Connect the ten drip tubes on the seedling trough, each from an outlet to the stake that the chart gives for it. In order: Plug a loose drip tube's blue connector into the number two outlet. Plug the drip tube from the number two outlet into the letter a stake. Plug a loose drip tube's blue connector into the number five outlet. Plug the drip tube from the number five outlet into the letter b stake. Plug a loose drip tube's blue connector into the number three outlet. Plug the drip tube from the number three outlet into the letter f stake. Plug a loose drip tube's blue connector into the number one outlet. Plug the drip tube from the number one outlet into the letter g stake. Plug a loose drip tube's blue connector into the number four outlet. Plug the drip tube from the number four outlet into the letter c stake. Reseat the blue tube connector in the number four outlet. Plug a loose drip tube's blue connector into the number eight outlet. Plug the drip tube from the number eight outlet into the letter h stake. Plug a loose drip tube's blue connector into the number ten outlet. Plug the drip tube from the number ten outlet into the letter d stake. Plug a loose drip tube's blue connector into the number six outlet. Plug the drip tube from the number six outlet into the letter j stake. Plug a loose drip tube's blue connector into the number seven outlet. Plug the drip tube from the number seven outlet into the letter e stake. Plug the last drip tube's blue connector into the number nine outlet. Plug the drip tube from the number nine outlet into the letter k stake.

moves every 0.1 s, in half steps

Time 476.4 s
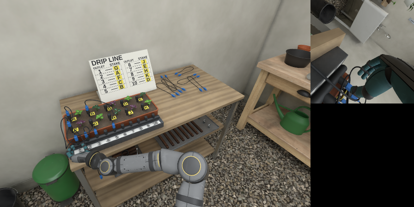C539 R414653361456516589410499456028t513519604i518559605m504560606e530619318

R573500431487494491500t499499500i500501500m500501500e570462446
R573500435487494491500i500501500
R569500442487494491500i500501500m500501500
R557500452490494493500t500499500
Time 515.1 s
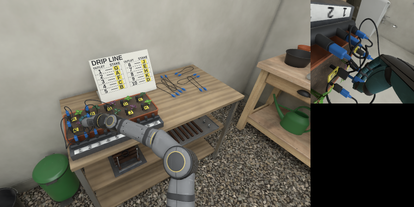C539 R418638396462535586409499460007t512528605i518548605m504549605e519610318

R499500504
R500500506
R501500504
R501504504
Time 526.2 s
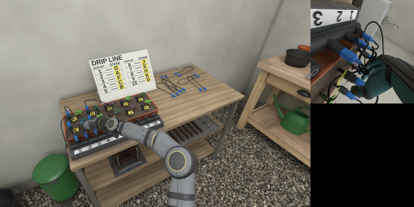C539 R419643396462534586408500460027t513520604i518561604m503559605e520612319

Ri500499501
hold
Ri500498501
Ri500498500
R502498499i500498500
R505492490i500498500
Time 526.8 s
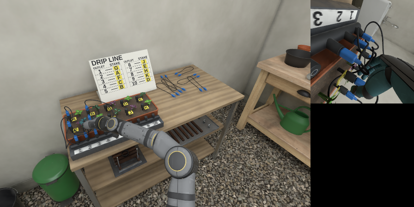C539 R419643396462534586408500460026t513520604i518559605m503558605e520612319

R510480478
R517460464
R521440452
R525422445
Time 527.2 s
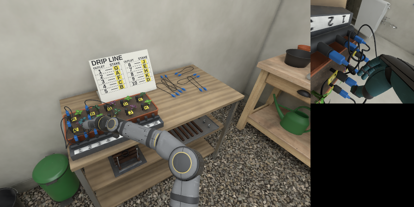C539 R421637391462534586408500460025t513520604i518558606m503558605e523608316

R527408442
R532400445m500499500
R537396449i500499500m500499500
R545396455t500504499i500497499
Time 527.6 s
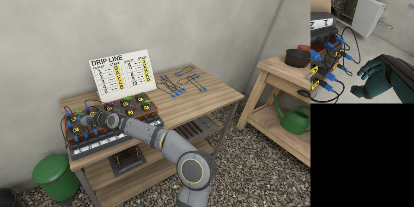C539 R426622383462534586408500460024t513520604i518557606m503558605e527598306

R553398461t499502500i500499500m500499500
R555406467t500503500i500498500m500499500e527462434
R553414474t500499500i500501500
R544428479t500499500i500501500
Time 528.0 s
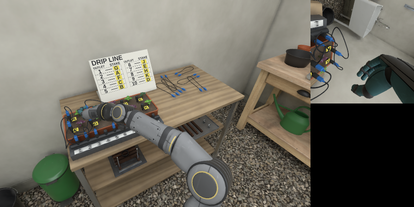C539 R434608377462534586408500460021t513523604i518556605m503557605e531592296

R535444484
R522464489
hold
hold
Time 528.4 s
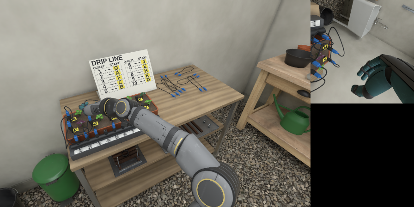C539 R437602376462534586408500460022t513522604i518557605m503557605e533590291

hold
R501498502
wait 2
R502496499
R507486496
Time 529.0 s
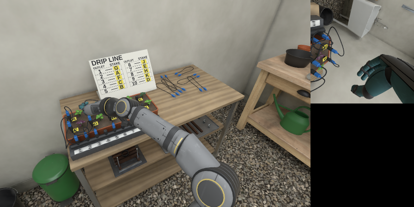C539 R437602376462534586408500460022t513522604i518557605m503557605e533590291

R514470492501500498500
R521454486503500497500
R526438476505500494500
R530426466504500493500
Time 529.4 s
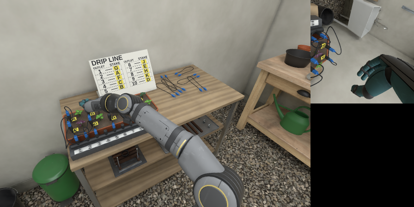C539 R440595373463534586409502460022t513522604i518557605m503557605e533588288

R528420454503500489500e483470436
R525422445501500483500
R516430435498500478500e462466426
R506446427494500473500e450470429
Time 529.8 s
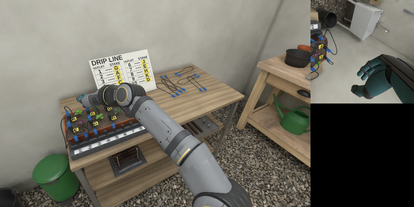C539 R444583365466536587409510460022t513522604i518557605m503557605e531584278

R495466424490500467500e437472433
R483492426482500461500e425478443
R473522431475500457500e413482459
R468552441465500452500
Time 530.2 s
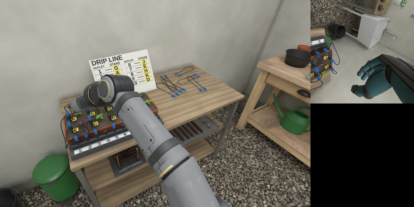C539 R442582353474549583412524458022t513522604i518557605m503557605e521580269

R469578453456502450500
R477598465448504451500
R488608474442506452500e410508533
R501614483435506456500
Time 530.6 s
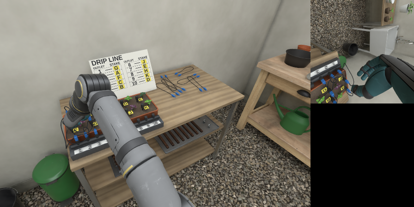C539 R439596347490572568419534452022t513522604i518557605m503557605e507580269

R514614492430506460500e435520569
R529612498423506466500e450526585
R540594503423506472500e471530592
R551576504427506480500
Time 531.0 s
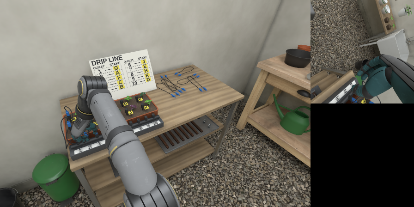C539 R443613345507593537423529443022t513522604i518557605m503557605e498583280

R558558506432506487500e501532587
R560542507437506491500
R560528507443504498500e521530573
R559518508452504499500
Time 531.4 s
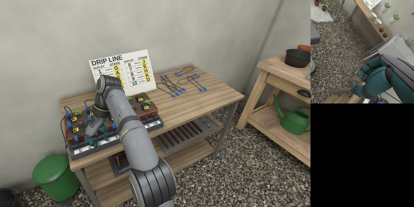C539 R452620344512599505423512438022t513522604i518557605m503557605e498588292

R552510506461502501500e527524550
R543506506470502503500
R533502505478502502500
hold
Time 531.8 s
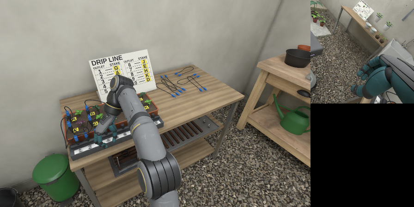C539 R458621344511599488422501438022t513522604i518557605m503557605e502591298

R511500501492500500500
R504500501
hold
hold
hold
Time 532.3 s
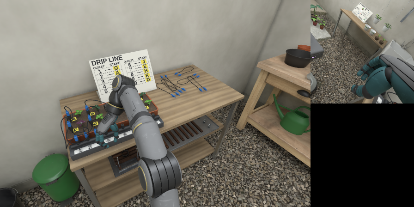C539 R459621344511598486422500438022t513522604i518557605m503557605e502591299

B501499500
B503495500
B507489500
B512482500
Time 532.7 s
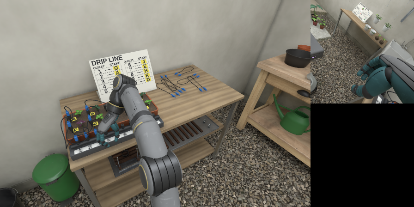C539 R460621346511598486422500438022t513522604i518557605m503557605e504591301

B516476500
B520470500
B524464500
B528459500
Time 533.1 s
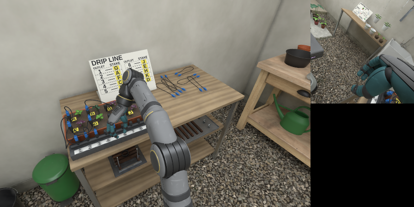C539 R467621357511598486422500438022t513522604i518557605m503557605e511591313

B532454500
B535449500
B537445500
B539442500
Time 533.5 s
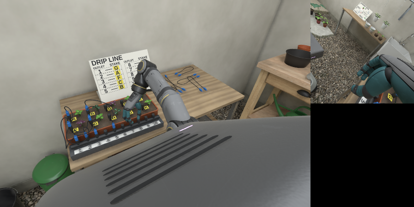C539 R480621378511598486422500438022t513522604i518557605m503557605e523591333

B541439500
B543437499
B544435499
B544434500
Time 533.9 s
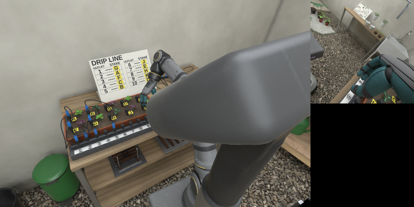C539 R496621403511598486422500438022t513522604i518557605m503557605e539591358

B544434500
B544435500
B543436500
B542438500
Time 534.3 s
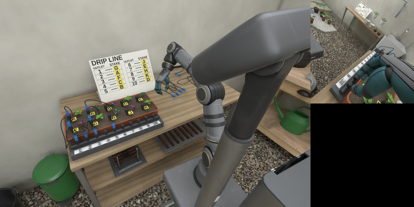C539 R513621430511598486422500438022t513522604i518557605m503557605e556591385

B540440500
B538443500
B536447500
B533451499
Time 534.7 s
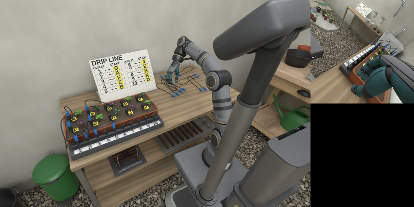C539 R528621453511598486422500438022t513522604i518557605m503557605e571591408

B530456500
B526461500
B523467500
B518472500
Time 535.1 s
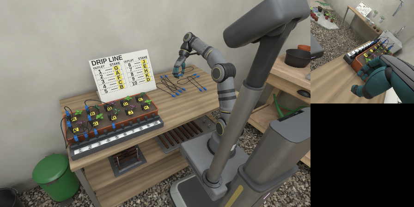C539 R537621468511598486422500438022t513522604i518557605m503557605e582591424

B514479500
B510485500
B506492500
hold
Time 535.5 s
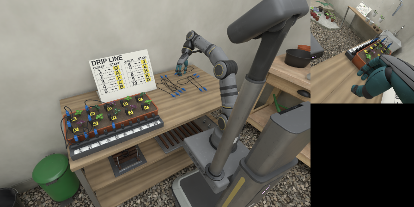C539 R543621476511598486422500438022t513522604i518557605m503557605e586591431

hold
hold
hold
hold
R498512507
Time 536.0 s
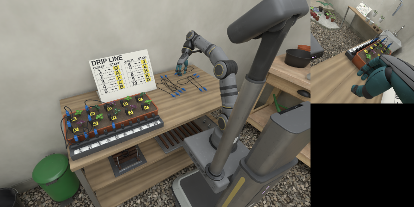C539 R543621476511598486422500438022t513522604i518557605m503557605e586591431

R494528514
R490550524
R486570529
R481588535t500504499i500497499m500499499
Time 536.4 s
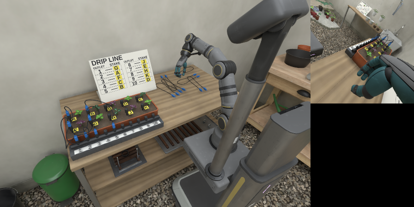C539 R541627478511598486422500438022t513522604i518557605m503557605e585593433

R480600537t500501500i500499500m500499500
R477608542t500503500i500498500m500499500
R477610544t501507499i500495499m500497500
R477614544t500499500i500501500m500500501
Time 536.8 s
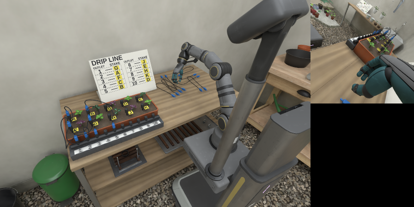C539 R538643484511598486422500438017t513525604i518554605m503555605e583598439

R478616540m500501500
R481612535t499496501
R485602527
R490586517
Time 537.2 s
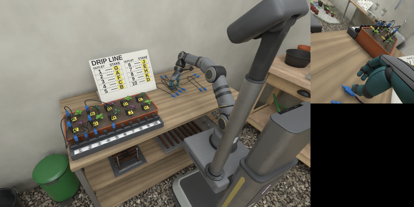C539 R535660490511598486422500438020t513523604i518556605m503556605e581606445

R494568508
R499544502
hold
hold
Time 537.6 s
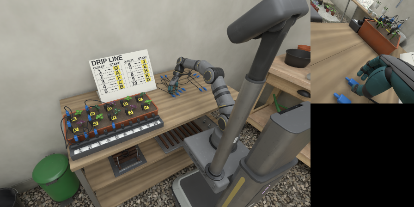C539 R534668491511598486422500438020t513523604i518556605m503556605e580609447

hold
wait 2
R498500501
R497504497
R494508495500502500500
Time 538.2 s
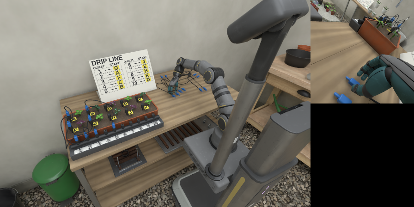C539 R534669491511598486422500438020t513523604i518556605m503556605e580609447

R496512495
R497514497
R499514498
R500514500
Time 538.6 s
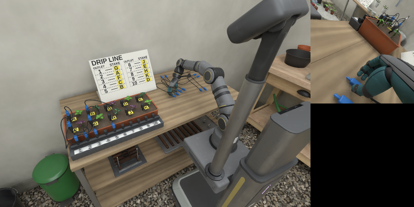C539 R533671490511598486421500438020t513523604i518556605m503556605e580609447

R502510499
R502508499
R502506499
hold
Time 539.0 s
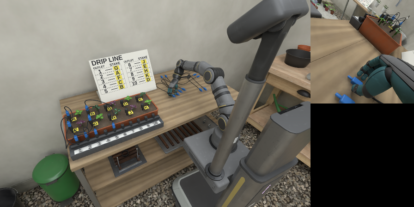C539 R533672490511598486421500438020t513523604i518556605m503556605e580609447

R500504500
hold
R501504502
R501504502
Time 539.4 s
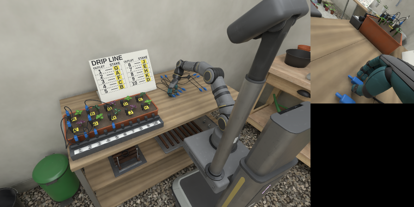C539 R533673490511598486421500438020t513523604i518556605m503556605e580609447

R501504502
R501504502
R502504499
R502504499
R500500500
Rm500500501
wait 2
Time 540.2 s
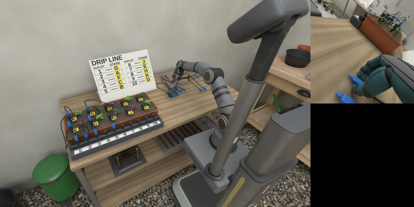C539 R533673490511598486421500438020t513523604i518556605m504556605e580610447

R502500501m500501501
hold
Rm500500501
Rt500505500i500496500m500495500
hold
Rt500505500i500496500m500494500
Rt500505500i500496500m500495500
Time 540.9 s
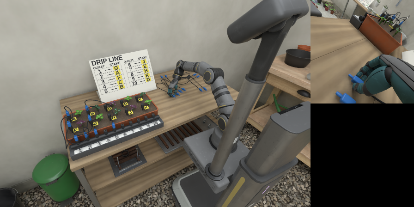C539 R533673490511598486421500438012t513527605i518552605m504551605e580610447

Rt500503500i500496500m500495500
Rt500499500i500495500m500500499
Rt500505498i500498499m500498499
Rt501513496i499495498m500497498
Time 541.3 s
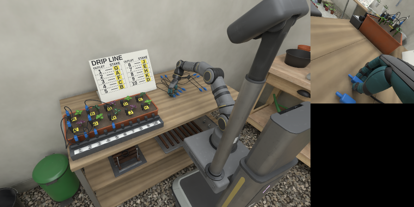C539 R533673490511598486421500438010t513527605i518549606m503550605e580610447

Rt502519493i499493496m500494498
Rt502516494i499492497
Rt501513495i500492497m500494498
hold
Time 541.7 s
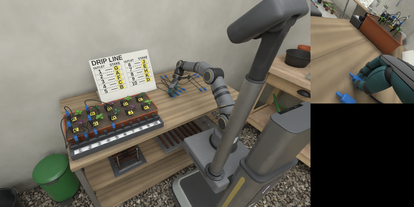C539 R533673490511598486421500438004t513533603i517549605m503549605e580610447

Rt500511496i500491497
R500492500
R500480500
R501458502503500503500
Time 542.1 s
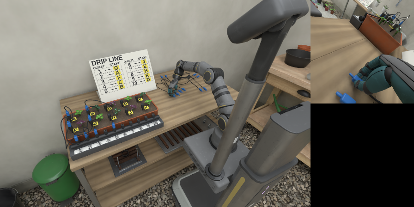C539 R533673490511598486421500439004t513532604i518548605m503549605e580610447

R501438502507500504500
R501420502513500509500
R498406501518500513500
R497398503526502519500
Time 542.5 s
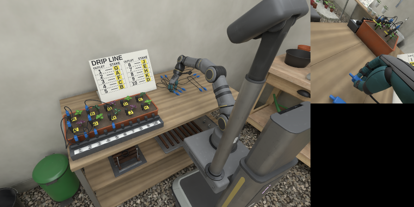C539 R533663491507599491421500439004t513532604i518548605m503549605e581605444

R495394506532502524500
R496396507537502527500
R496396509539502528500
R495400510539502528500
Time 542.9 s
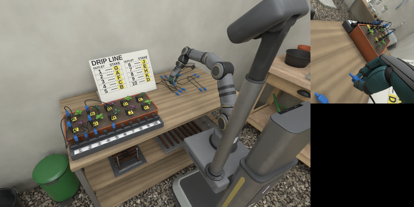C539 R532649492496600506420501439004t513532604i518548605m503549605e586595436

R493402510539502528500
R493408510539504528500
R491414511540504530500
R490420509542504529500
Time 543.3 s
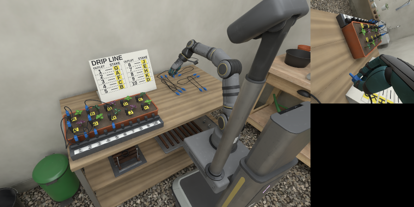C539 R530633495481594529419502441004t513532604i518548605m503549605e589588427

R491426511542502529500
R491428511541502527500
R491430511539502528500
R491430511539502528500
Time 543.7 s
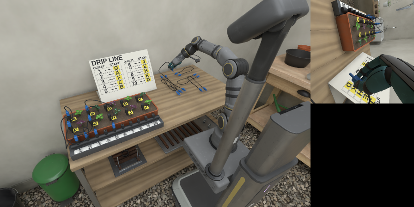C539 R528621497468581549418502442004t513532604i518548605m503549605e592584419

R491432511540502530500
R491432511542502529500
R491432511542504529500t499512496m501494497
R489428512539504528500
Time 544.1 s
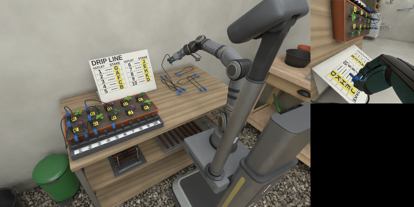C539 R526610499458564564417502444004t513532604i518548605m503549605e593582412

R489420514539504528500
R491412513539502528500
R495404512539502528500
R496398509539502528500
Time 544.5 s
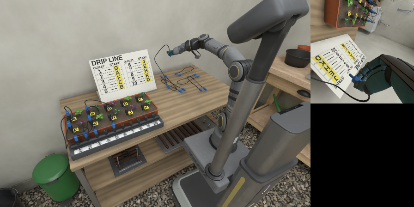C539 R524597501451543576416501445004t512531604i518547604m504549605e593581407

R496396509537502527500
R496400509537502527500
R498406509534502523500
R498420509529502521500
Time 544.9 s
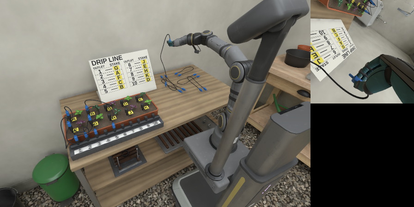C539 R524582503448521583416500446004t512531604i518547604m504549605e593580405

R498434507523502516500
R497454505516502512500
R499472502
Rt501513495i499494497
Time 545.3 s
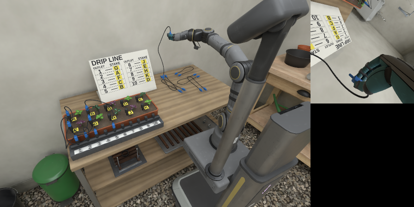C539 R523573503447508585415500447004t512531604i518547604m504549605e593580404

hold
hold
hold
hold
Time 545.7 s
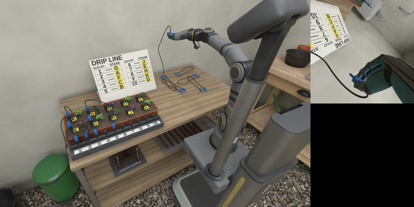C539 R523572503448507585415500447004t512532604i517548604m504549605e593580404

hold
hold
hold
hold
